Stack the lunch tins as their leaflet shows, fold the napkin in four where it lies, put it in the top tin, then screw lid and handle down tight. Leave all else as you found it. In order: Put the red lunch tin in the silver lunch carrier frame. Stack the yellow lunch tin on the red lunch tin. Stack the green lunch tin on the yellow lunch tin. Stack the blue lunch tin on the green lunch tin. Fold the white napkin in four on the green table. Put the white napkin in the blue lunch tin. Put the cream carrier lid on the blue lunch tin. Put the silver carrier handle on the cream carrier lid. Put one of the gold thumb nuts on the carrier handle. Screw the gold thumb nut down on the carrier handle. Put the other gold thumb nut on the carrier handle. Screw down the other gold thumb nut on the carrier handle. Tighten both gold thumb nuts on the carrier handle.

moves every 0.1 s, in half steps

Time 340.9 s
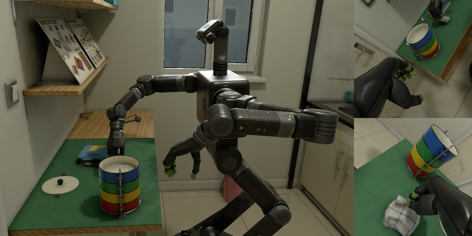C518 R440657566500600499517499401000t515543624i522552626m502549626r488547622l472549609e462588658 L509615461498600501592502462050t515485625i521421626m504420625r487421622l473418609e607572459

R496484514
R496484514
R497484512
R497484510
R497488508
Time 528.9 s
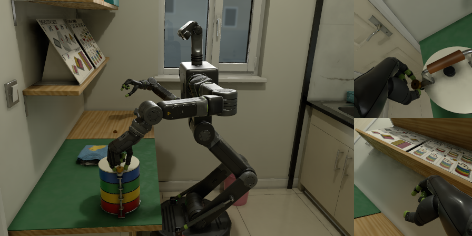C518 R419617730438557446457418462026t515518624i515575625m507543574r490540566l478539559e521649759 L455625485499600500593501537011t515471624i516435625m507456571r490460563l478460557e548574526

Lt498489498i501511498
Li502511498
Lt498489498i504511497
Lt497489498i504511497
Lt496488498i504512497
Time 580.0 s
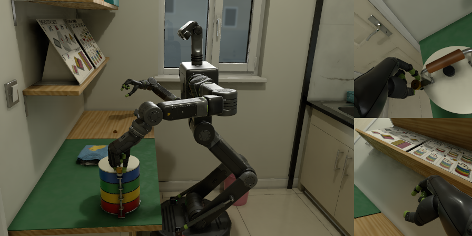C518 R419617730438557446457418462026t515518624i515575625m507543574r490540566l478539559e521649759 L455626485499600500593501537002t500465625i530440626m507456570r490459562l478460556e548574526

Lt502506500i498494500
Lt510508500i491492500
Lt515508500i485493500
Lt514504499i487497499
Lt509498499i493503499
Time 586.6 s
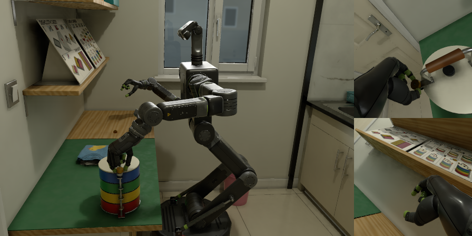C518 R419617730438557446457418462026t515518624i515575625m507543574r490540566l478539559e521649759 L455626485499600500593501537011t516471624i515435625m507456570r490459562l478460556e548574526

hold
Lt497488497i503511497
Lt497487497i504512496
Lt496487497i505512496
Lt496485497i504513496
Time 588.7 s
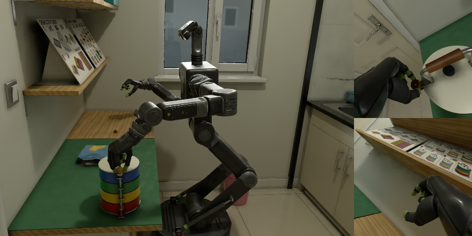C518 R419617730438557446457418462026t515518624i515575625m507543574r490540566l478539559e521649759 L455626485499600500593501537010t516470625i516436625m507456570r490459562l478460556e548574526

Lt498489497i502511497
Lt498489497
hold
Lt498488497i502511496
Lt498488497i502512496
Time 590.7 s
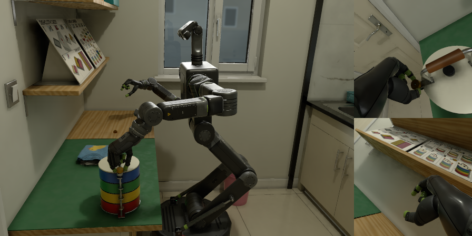C518 R419617730438557446457418462026t515518624i515575625m507543574r490540566l478539559e521649759 L455626485499600500593501537011t515471625i515435626m507456570r490459562l478460556e548574526

hold
Lt499488497
hold
Lt499488497
Li502512497
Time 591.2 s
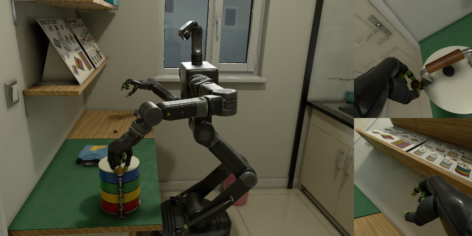C518 R419617730438557446457418462026t515518624i515575625m507543574r490540566l478539559e521649759 L455626485499600500593501537010t514471625i516435626m507456570r490459562l478460556e548574526

hold
Lt502489497i501510497
Lt502495498i501504498
Lt501502500i501497500
Lt500504500i500495500
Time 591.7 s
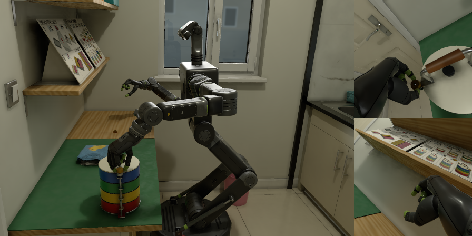C518 R419617730438557446457418462026t515518624i515575625m507543574r490540566l478539559e521649759 L455626485499600500593501537011t514471624i516435625m507456570r490459562l478460556e548574526

Lt500504500
hold
Lt501501500
hold
Lm500500501
Li499500500m500501504r500500502l500500502
Ll501501503
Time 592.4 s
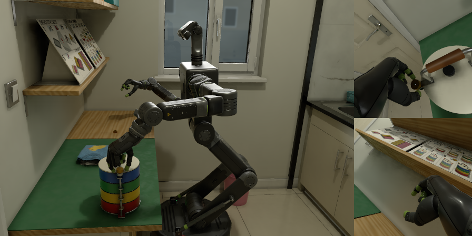C518 R419617730438557446457418462026t515518624i515575625m507543574r490540566l478539559e521649759 L455626485499600500593501537017t514475624i516430625m507456571r490459563l478460557e548574526

Lt500497500i499501500r500501503
Lt501495500i500505500l500501502
Lt501495500
Lt500495500i500505500
Lt500501500i500505500
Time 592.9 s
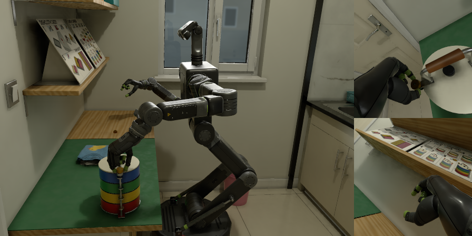C518 R419617730438557446457418462026t515518624i515575625m507543574r490540566l478539559e521649759 L455626485499600500593501537011t515472625i515434626m507457574r490460566l479461560e548574526

Lt500497499i500503499
Lt501492498i501507498m500500498r500500498l500499498
Lt501488497i501509497m500500497r500500497l501500497
Lt501489497m500500497l501499497
Li502509497m500500497r500500497l501499497
Lm500500497r500500497
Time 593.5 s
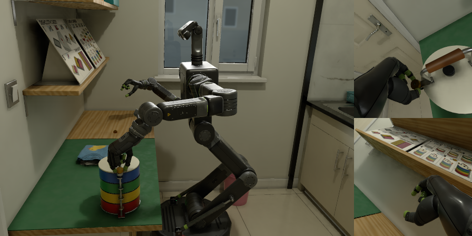C518 R419617730438557446457418462026t515518624i515575625m507543574r490540566l478539559e521649759 L455626485499600500593501537010t515471624i515436625m507456570r491460562l479460556e548574526

Lm500500497l500500498
Lm500500497r500500497l500500498
hold
Lm500500497r500499497l500500498
hold
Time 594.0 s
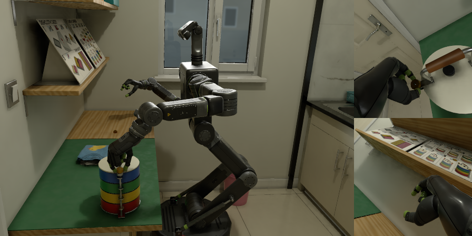C518 R419617730438557446457418462026t515518624i515575625m507543574r490540566l478539559e521649759 L455626485499600500593501537010t515470624i516436625m507456565r491459558l479460553e548574526

Lm500500497l500499498
Lm500499498r499499499
hold
hold
Lr500498499l500499499
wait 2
Lt501494498i501506498m500500501r500501501l500501501
Lt500504500i500496500m500500502r500502502l500501502
Lt500505500i500495500m500500503r500501503l501501503
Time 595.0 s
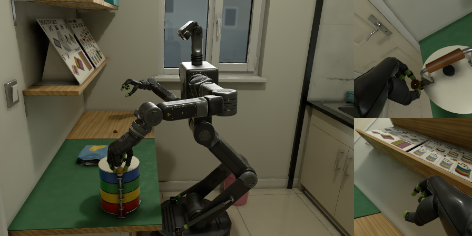C518 R419617730438557446457418462026t515518624i515575625m507543574r490540566l478539559e521649759 L455626485499600500593501537013t515473624i516434625m507455564r490458557l478459552e548574526

hold
Lt501502500i499498500m500500502r500500502
Lt502500500m500500502r500501502l500500501
Lt502499500i499501500l500500501
Lt501495500i500505500m500500502l500500501
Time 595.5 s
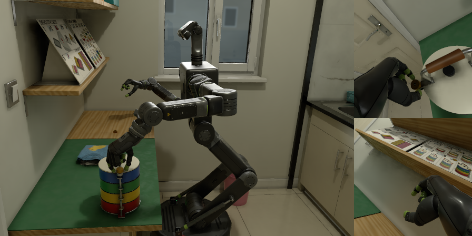C518 R419617730438557446457418462026t515518624i515575625m507543574r490540566l478539559e521649759 L455626485499600500593501537016t517475624i515431625m507456568r490459560l479459554e548574526

Lt500489498i501511498r500500501
Lt500486497i502514497l500500501
Lt497488497i502512497r500500501
Lm500500501
Lt496488497i503512497
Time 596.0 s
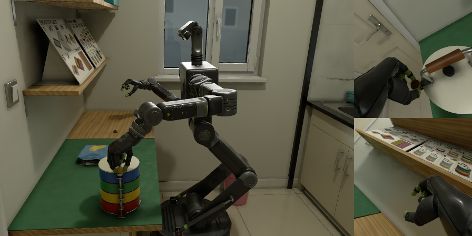C518 R419617730438557446457418462026t515518624i515575625m507543574r490540566l478539559e521649759 L455626485499600500593501537010t515470624i516436625m507456569r490459562l478459555e548574526

Lt496487497i504512497
Lt496486497i505512496
Lt497485497i505513496l501500501
Lt498485498i504514497
Lt499484498r500500501
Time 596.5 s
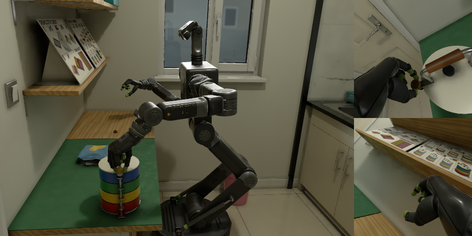C518 R419617730438557446457418462026t515518624i515575625m507543574r490540566l478539559e521649759 L455626485499600500593501537005t506467624i526439625m507456569r490459562l479459556e548574526

Li499513497
Lt496497500i503502500
Lt494500499i504499499
Lt495502499i504498499
Lt500505500i500495500
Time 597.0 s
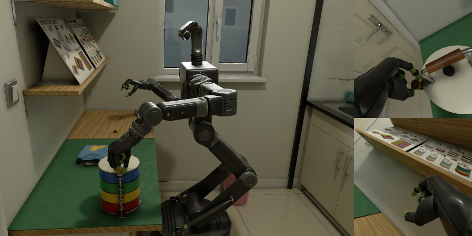C518 R419617730438557446457418462026t515518624i515575625m507543574r490540566l478539559e521649759 L455626485499600500593501537004t499466624i531439625m507456569r490459563l479459556e548574526

Lt507508500i493493500
Lt514508500i486492500
Lt515506500i486495500
Lt510500500i491501500
Lt505493499i498508499
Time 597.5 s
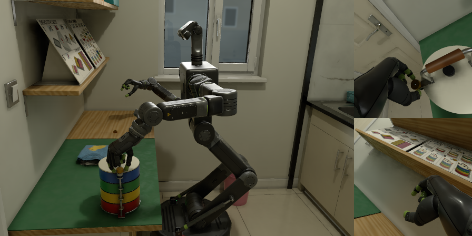C518 R419617730438557446457418462026t515518624i515575625m507543574r490540566l478539559e521649759 L455626485499600500593501537015t516474624i515432625m507456569r490459563l479459556e548574526

Lt502487497i501513497
Lt498487497i502513497
hold
Lt497488497i502511497
Lt497488497i504512497
Lt496487497i505512496
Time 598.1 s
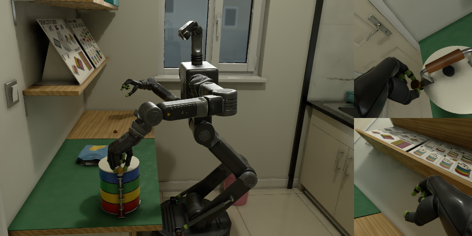C518 R419617730438557446457418462026t515518624i515575625m507543574r490540566l478539559e521649759 L455626485499600500593501537009t514470624i517436625m507456569r490459563l479459556e548574526

Lt496486497i505513496
Lt497485497i504514496
Lt498484498
Li500514497
Lt495496500i503503500
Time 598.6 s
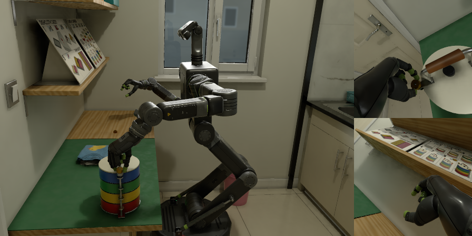C518 R419617730438557446457418462026t515518624i515575625m507543574r490540566l478539559e521649759 L455626485499600500593501537003t505466625i527440625m507456569r490459563l479459556e548574526

Lt495499500i504501500
Lt494501499i504498499
Lt498503499i502497499
Lt504507500i496493500
Lt512508500i489492500
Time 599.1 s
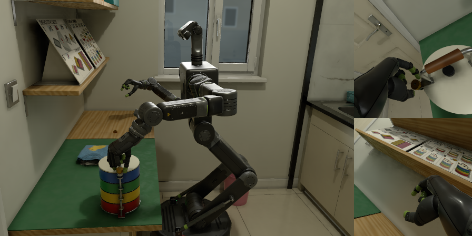C518 R419617730438557446457418462026t515518624i515575625m507543574r490540566l478539559e521649759 L455626485499600500593501537005t499467624i531438624m507456569r490459563l479459556e548574526

Lt516507500i485494500
Lt512502500i488498500
Lt507496499i495505500
Lt502489498i500511498
Lt501486497i502514497
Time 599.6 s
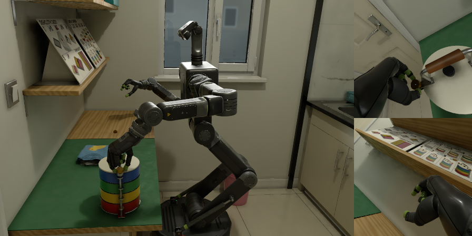C518 R419617730438557446457418462026t515518624i515575625m507543574r490540566l478539559e521649759 L455626485499600500593501537012t516472624i515434625m507456569r490459563l479459556e548574526

Lt498488497i502512497
Lt497489497
Lt496488497i503512497
Lt496487497i504512496
Lt496486497i505513496
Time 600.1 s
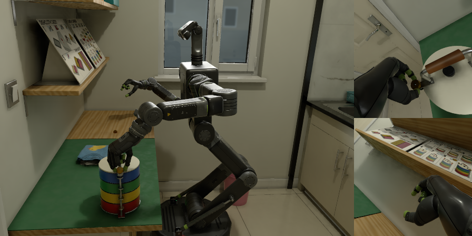C518 R419617730438557446457418462026t515518624i515575625m507543574r490540566l478539559e521649759 L455626485499600500593501537009t513470624i519436625m507456569r490459563l479459556e548574526

Lt496485497i505513496
Lt497484497i503514496
Lt498484498i501514497
Li499514497
Lt495498500i503502500
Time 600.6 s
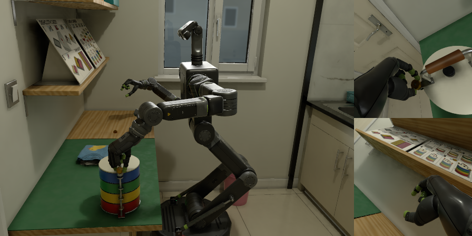C518 R419617730438557446457418462026t515518624i515575625m507543574r490540566l478539559e521649759 L455626485499600500593501537002t504465625i528441625m507456569r490459563l479459556e548574526

L498500502t494501499i504499499
Lt495502499i503497499
Lt501505500i499494500
Lt509508500i492492500
Lt515508500i486493500
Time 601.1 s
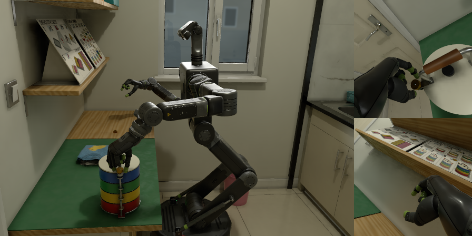C518 R419617730438557446457418462026t515518624i515575625m507543574r490540566l478539559e521649759 L455626485499600500593501537012t505471624i526434625m507456569r490459563l479459556e548574526

Lt514505500i486496500
Lt509499499i492502500
Lt504491499i498509499
Lt501486497i501514497
Lt498488497i502513497
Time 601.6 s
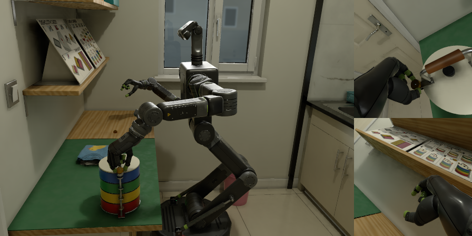C518 R419617730438557446457418462026t515518624i515575625m507543574r490540566l478539559e521649759 L455626485499600500593501537010t517470624i515436625m507456569r490459563l479459556e548574526

Lt497489497
Lt497489497i503512497
Lt496488497i504512496
Lt495487497i505512496
Lt495486497i505513496
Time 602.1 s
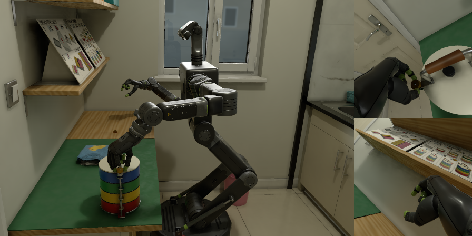C518 R419617730438557446457418462026t515518624i515575625m507543574r490540566l478539559e521649759 L455626485499600500593501537009t512470624i520437625m507456569r490459563l479459556e548574526

Lt496485498i504514497
Lt497484498i502514497
Li500514496
Lt494496499i504503499
Lt493499499i505501499
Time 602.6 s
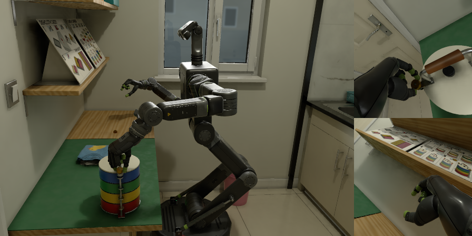C518 R419617730438557446457418462026t515518624i515575625m507543574r490540566l478539559e521649759 L455626485499600500593501537004t503466625i529440625m507456569r490459563l479459556e548574526

Lt493500499i505499499
Lt498503500i500497500
Lt506507500i494493500
Lt513508500i487492500
Lt515506500i485494500
